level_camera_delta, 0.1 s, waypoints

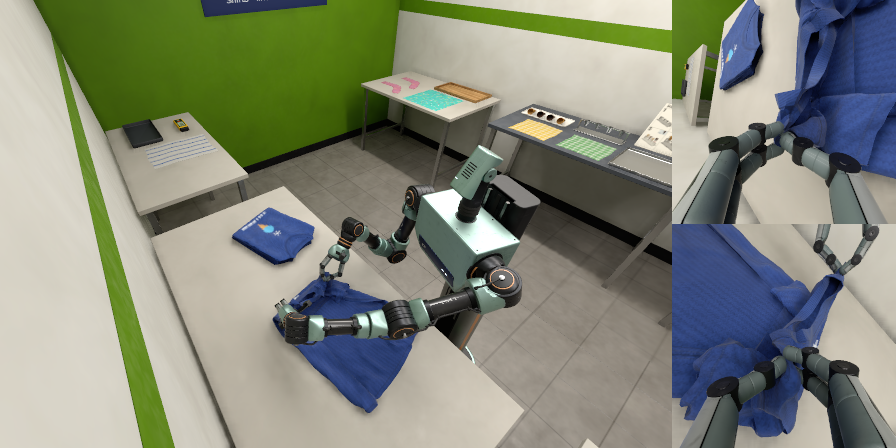R -43 999 787, -46 67 -58, -87 -47 13, 0, tips 0 -5 142, 12 7 144, -12 8 144. L -187 971 621, -30 66 69, 55 71 -45, 0, tips 0 4 141, 12 -8 145, -12 -6 144. Base. Camera 1895, 0 67 75, 100 0 0

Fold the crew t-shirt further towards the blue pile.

R498502499500500500500t500520488i500482491m500483492 L498502500500500500500t500481488i500519491m500516492 B549460475
